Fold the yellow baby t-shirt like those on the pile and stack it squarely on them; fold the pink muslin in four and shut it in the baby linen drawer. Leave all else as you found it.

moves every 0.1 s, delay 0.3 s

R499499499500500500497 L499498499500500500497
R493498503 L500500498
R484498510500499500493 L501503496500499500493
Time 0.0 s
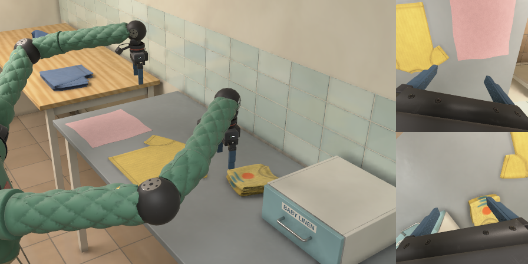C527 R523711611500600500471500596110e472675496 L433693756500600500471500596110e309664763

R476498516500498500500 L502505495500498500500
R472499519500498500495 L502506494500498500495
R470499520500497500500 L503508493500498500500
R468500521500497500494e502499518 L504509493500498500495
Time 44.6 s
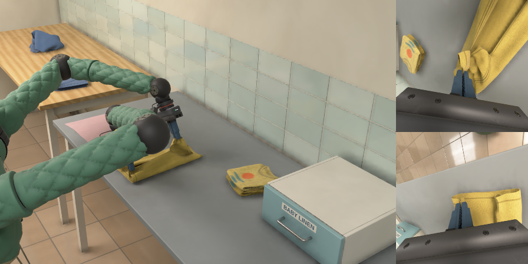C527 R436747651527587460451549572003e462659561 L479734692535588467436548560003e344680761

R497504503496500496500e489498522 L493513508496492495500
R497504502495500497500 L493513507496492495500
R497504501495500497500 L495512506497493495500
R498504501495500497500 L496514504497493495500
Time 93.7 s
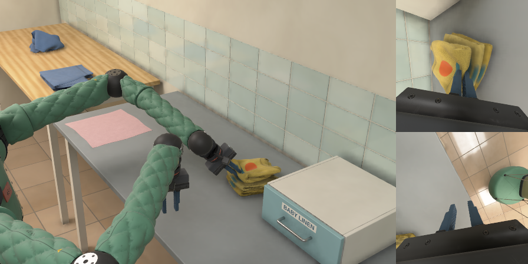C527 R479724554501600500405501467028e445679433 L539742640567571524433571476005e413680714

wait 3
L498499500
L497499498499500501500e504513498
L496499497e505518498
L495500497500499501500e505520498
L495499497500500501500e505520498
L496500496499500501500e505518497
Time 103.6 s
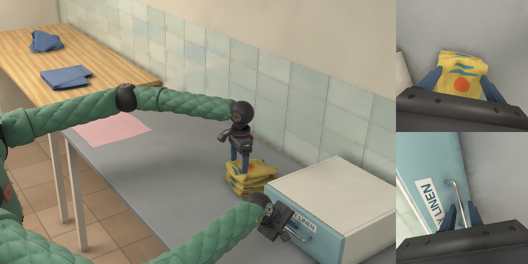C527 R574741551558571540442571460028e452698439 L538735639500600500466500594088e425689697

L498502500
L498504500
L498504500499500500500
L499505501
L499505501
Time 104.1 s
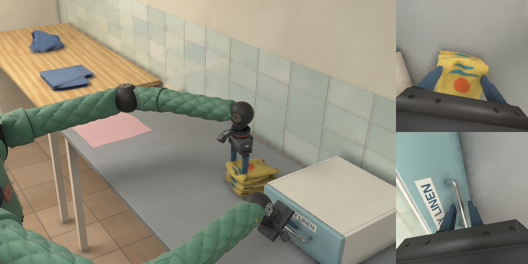C527 R574741551558571540442571460028e452699439 L538735639500600500466500594088e425689697

L498504501
L498504500e504504492
L499504500
L499503500
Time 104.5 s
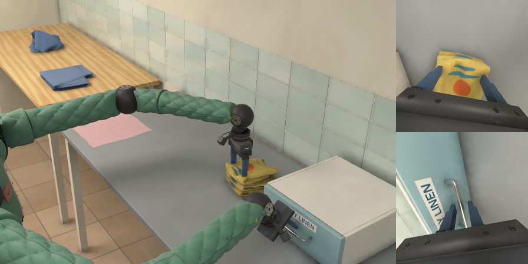C527 R574741551558571540442571460028e452699439 L538738639500600499466501594088e425691698

L498504501
L498505501
L499505501
L499504500
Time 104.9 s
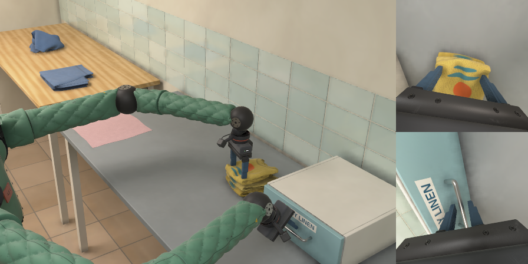C527 R574741551558571540442571460028e452699439 L538740639500600499466501594088e425691698

L499504500
L498505500
L498506501
L499506501
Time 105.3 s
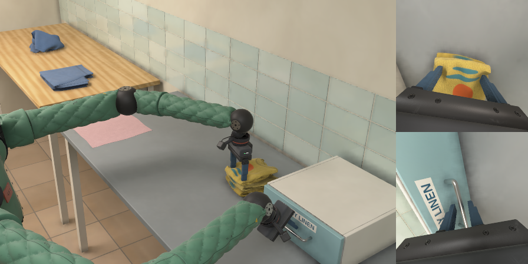C527 R574741551558571540442571460028e452699439 L538743639500600499466501594088e425692698

L499498500
hold
hold
L498500501
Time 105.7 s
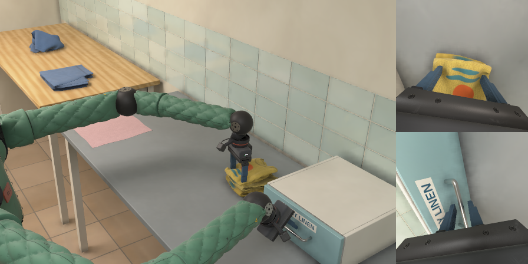C527 R574741551558571540442571460028e452699439 L538744639500600500466501594088e425693698

L498499501
hold
hold
hold
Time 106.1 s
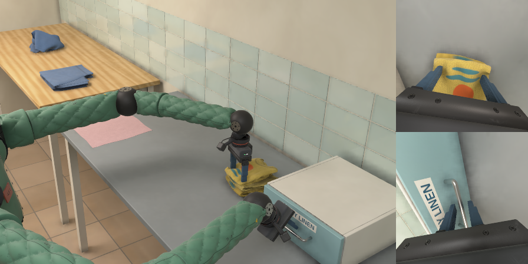C527 R574741551558571540442571460028e452699439 L538744639500600500466500594088e425693698

L499491501
L500483501
L501477501
L502476501501500500500
L505479502
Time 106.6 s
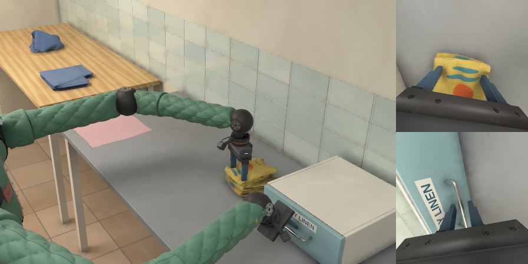C527 R574741551558571540442571460028e452699439 L538742639500600499466501594088e425693698

L507484503
L512489506
L517492507e513499472
L518494508e514501470
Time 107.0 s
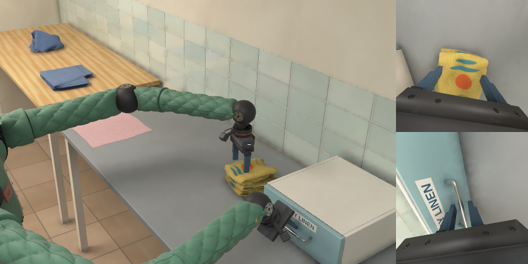C527 R574741551558571540442571460028e452699439 L540733640500600500466500594088e426689695

L516495506e513502470
L509498505
hold
hold
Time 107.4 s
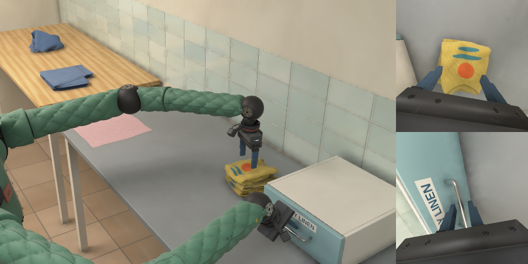C527 R574741551558571540442571460028e452699439 L548731642499600500466500594088e429687689

hold
L500502502500500500496
L502506503500500500491
L503510504
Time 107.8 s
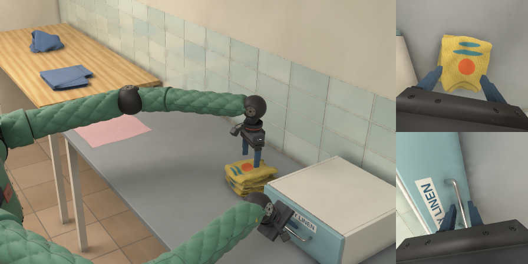C527 R574741551558571540442571460028e452699439 L549731643500600500466500594088e430686686

L503511505499500499497
L503510506
L502508506
hold
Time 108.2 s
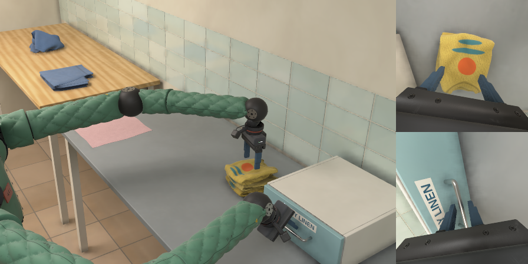C527 R574741551558571540442571460028e452699439 L551734644500600500466500594076e430688686

L499500501
hold
hold
L498500500
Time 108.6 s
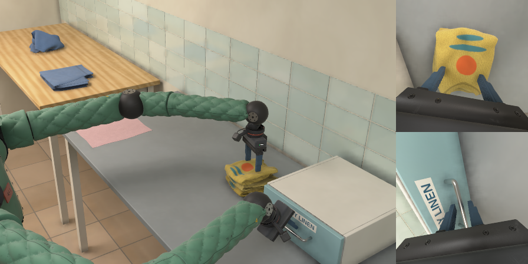C527 R574741551558571540442571460028e452699439 L552737646500600500466501594076e431690686

L498503500501500500500
L499504501
L499504501
L498504501
L498504500
L498504500
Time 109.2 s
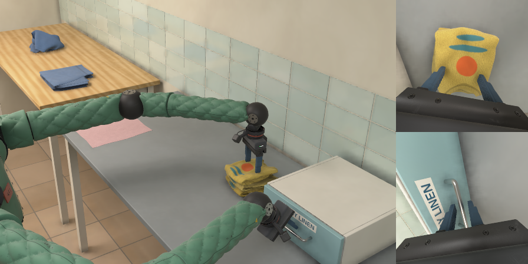C527 R574741551558571540442571460028e452699439 L552739646500600501466500594076e431691685

L498504500
L499504501
L499505501
L498505500
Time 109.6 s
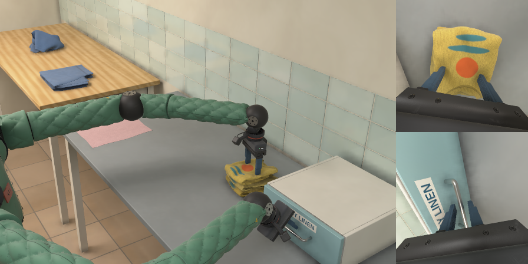C527 R574741551558571540442571460028e452699439 L552741646500600501466500594076e431692686

L498506501
L498506501
L498497500
L498497500
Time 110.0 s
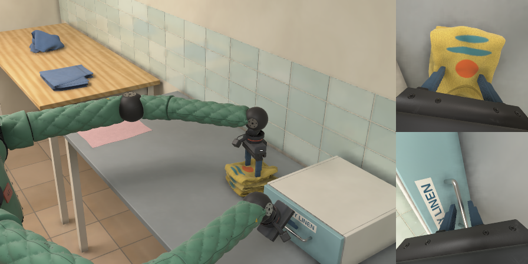C527 R574741551558571540442571460028e452699439 L552743646500600501466500594076e431694686

hold
hold
hold
hold
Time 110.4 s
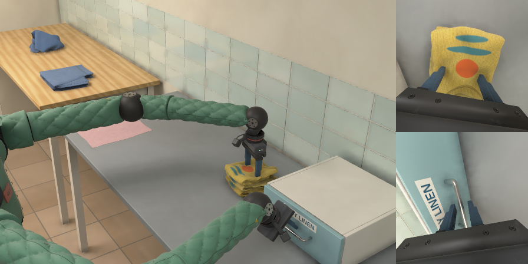C527 R574741551558571540442571460028e452699439 L552743646500600501466499594076e431694686

R499498500500500500496 L499499501
L499495501
R498498501500500500495 L498490501
R498497501 L498485501499500500500
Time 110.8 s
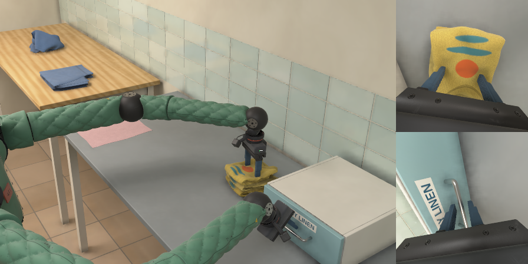C527 R574741551558571540442571460028e452699439 L552743646500600501466499594076e431694686

R498497501500500500495 L498482501499500500497
L497480500499500500496
R498498501500500500495 L496479499
L494479499
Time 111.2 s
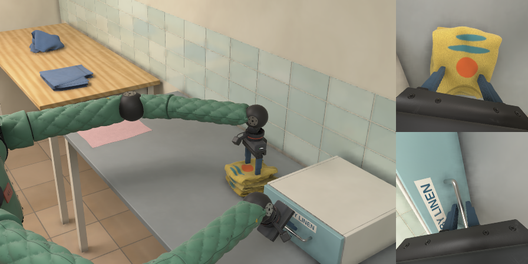C527 R574741551558571540442571460019e452699439 L552740646500600500466500594076e431693686

R499498500500500500497 L491480499500500500496
L488483499e501493496
R499498500500501500495 L487483498e501494497
L488485497
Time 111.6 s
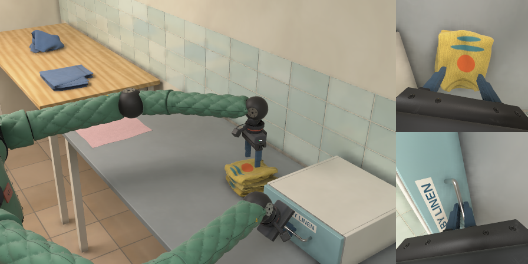C527 R574741551558571540441571460010e452699439 L551732645500600499466501594072e430689686

L489489497
L493493499
L496496500500500500497
hold
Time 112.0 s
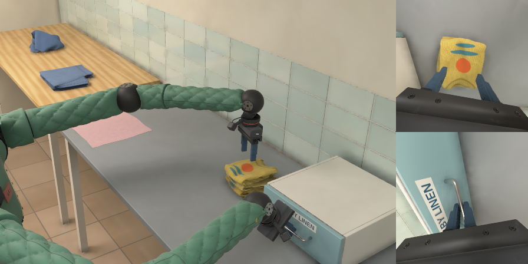C527 R574741551558571540441571460010e452699439 L547726644500600500466500594068e428685690

hold
hold
hold
L499499503500503500500
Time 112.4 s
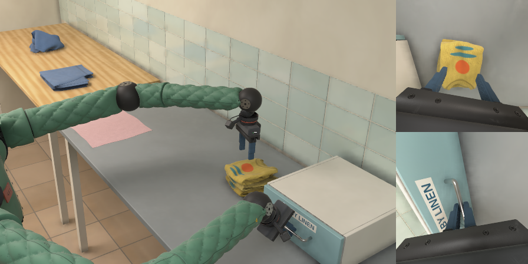C527 R574741551558571540441571460010e452699439 L545724644500600500466500594065e427685691

L499499506500507500500
L499499509500510500497
L499499510500511500500
L499499510500512500500
L499499510500513500500
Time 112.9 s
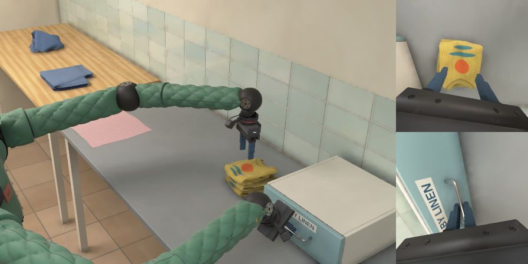C527 R574741551558571540441571460010e452699439 L545724645500600500470500596065e427685691

L499500511500514500500
L500500512500515500496e503504492
L500501512500516500500e503503492
L499500512500517499500
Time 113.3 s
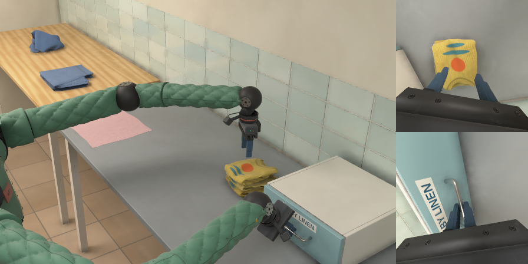C527 R574741551558571540441571460010e452699439 L546725649500600500488500599062e427685693

L499501512500517499500
L500502512500517500496
L500502512500518500500
L500502511500518500500
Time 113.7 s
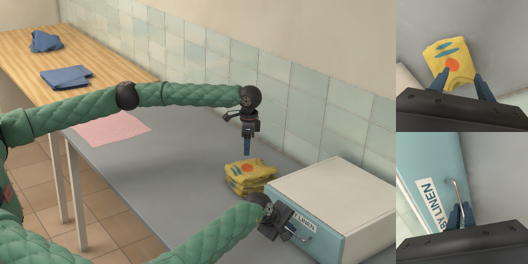C527 R574741551558571540441571460010e452699439 L546726654500600500511500599058e426685694

L499502512500518500500
L500503511500519500497
L500503512500518500500e505506491
L500504512500517500500e505506491
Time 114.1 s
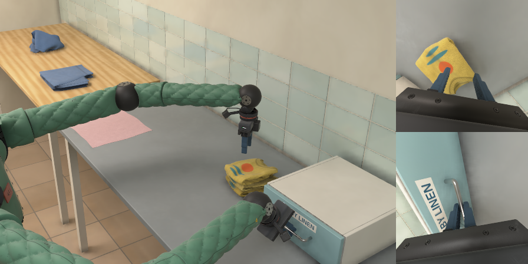C527 R574741551558571540441571460010e452699439 L547727659500600500536500593054e425687696

L500505512500516499500e504506493
L500507512500516499500
L500507512500516500500
L500508510500516500497
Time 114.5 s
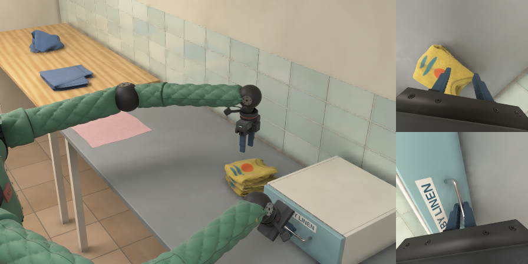C527 R574741551558571540441571460010e452699439 L547729663499600500560500580051e425688697

L499509509500516500500
L499509508500515500500
L499509506500515500500
L499508503500515500500
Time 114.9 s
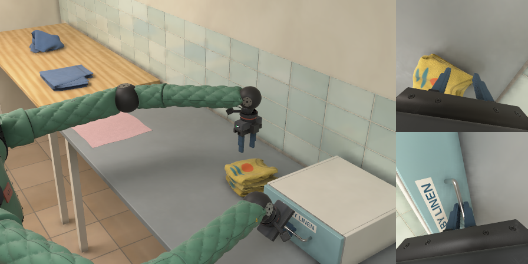C527 R574741551558571540441571460010e452699439 L548733668500600500577500564051e424690698

L499508502500511500500
L499508501500507499500
L499508500500504499500e507505489
L498508500500503500500e507505488
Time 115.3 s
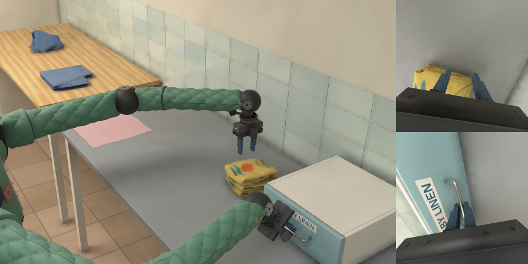C527 R574741551558571540441571460010e452699439 L548737671500600500589501545048e424693699

L499507499500502500500
L499507499500502500500
L499507499500502500500
L499507499
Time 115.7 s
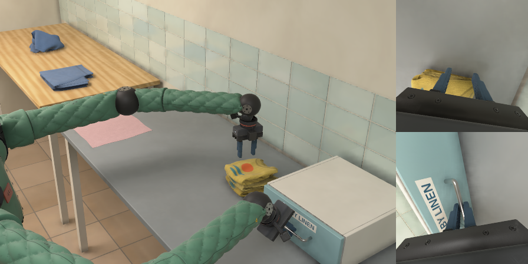C527 R574741551558571540441571460010e452699439 L548741671500600500592500538048e424693700

L499506498500501500500
L499504498500501500500
L499502499
hold
